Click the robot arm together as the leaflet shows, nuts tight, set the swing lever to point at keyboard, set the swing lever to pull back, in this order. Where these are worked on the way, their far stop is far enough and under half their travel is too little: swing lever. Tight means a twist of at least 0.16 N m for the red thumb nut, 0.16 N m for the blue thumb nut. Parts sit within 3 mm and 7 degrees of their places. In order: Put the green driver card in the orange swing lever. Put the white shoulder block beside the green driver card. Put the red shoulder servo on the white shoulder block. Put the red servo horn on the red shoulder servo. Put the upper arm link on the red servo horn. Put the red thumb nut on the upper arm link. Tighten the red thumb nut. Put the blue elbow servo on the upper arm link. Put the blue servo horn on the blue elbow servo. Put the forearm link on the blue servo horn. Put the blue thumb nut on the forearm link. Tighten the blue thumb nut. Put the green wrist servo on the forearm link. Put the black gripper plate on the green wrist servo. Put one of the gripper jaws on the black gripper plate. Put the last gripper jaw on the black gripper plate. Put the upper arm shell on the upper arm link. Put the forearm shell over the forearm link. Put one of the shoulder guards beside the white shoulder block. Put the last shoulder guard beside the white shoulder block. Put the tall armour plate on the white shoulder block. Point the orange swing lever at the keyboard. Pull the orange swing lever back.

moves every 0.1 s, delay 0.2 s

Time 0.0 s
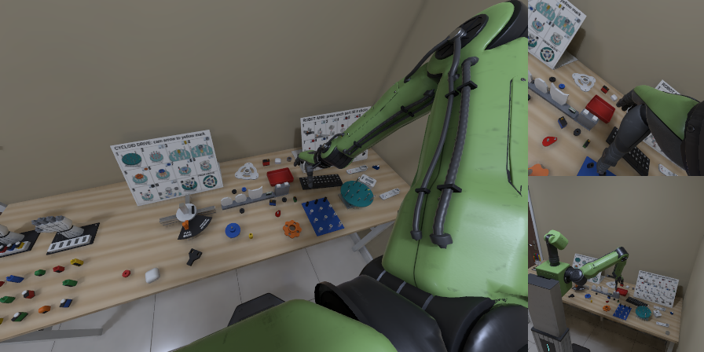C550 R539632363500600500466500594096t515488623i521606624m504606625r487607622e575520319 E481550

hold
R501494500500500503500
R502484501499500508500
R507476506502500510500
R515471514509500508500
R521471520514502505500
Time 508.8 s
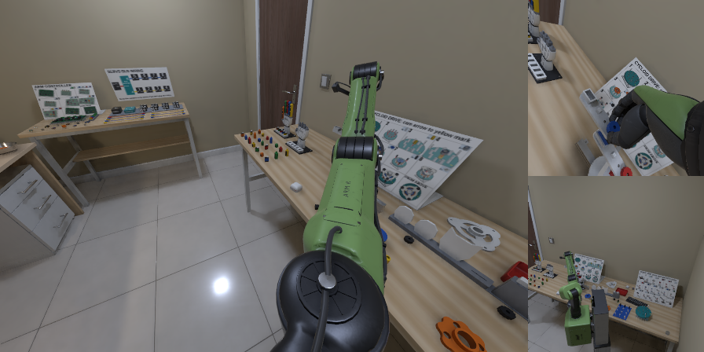C535 R589565419500600494574504567018t514529624i524561625m507562624r490543556e554551343 E440535

R499500497509528501500t503514496i499493498
R499500497510528501500t503515495m500495498
R499500497510526501500i499492497
R499500498507517500500t503512496
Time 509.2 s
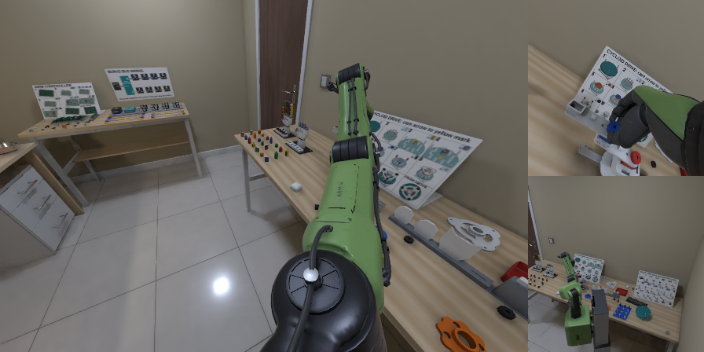C535 R589565419500600506595498532017t514530624i524562626m506562625r490543556e554552343 E440535

Rt502510497i499494498m500496499
Rt501504500i499498500m500499500
Rt500499500i500501500m500501500
Rt500498500i500502500m500502500
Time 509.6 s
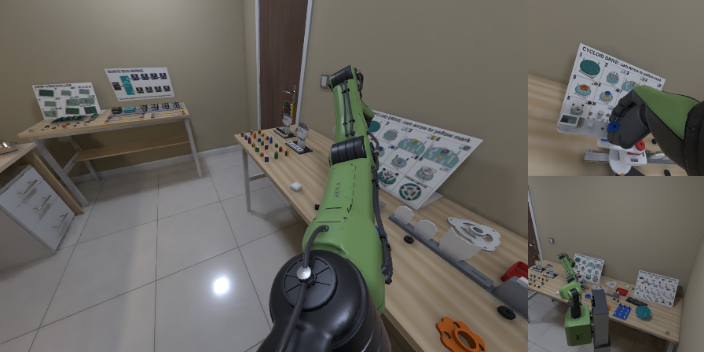C535 R589565419502599514599496512019t514529624i524562626m507562625r490543556e554552343 E440535

Rt500497500i500504500m500503500
Rt500497500i500504500m500504500
Rt501496500i500507500m500506500r500498504
Rr500497506
Rt501498500r500498507
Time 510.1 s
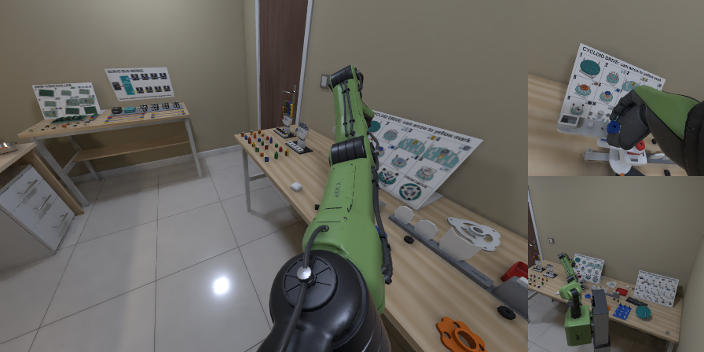C535 R589565419502599514599497512026t514526624i524567626m507567625r490543556e554552343 E440535

Rr500499506
R500500500499497500500
R500500501493483500500r500500502
R500500502487468500500
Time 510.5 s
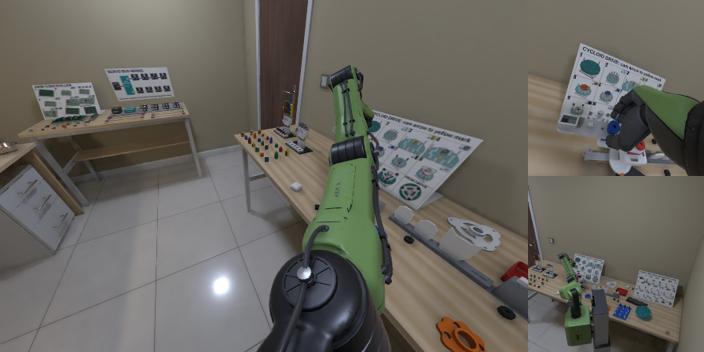C535 R589565419502599514599497513033t515523624i524571626m507570625r490540565e554552343 E440535

R501499503487459500500
R501499502489457501500
R501499501493456503500
R501499500497455504500
